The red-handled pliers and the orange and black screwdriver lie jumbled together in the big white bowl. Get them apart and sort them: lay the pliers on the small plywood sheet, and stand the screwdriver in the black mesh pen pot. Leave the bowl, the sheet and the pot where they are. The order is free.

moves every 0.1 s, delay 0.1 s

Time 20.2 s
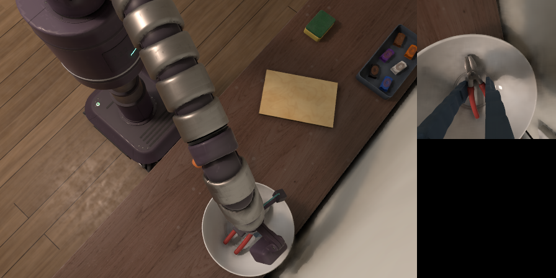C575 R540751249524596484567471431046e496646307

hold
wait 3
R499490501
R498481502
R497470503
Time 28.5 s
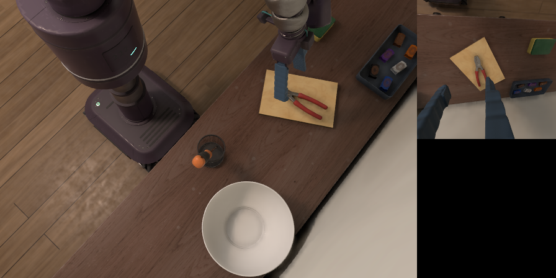C575 R571721362533594492551490586095e511598373

done
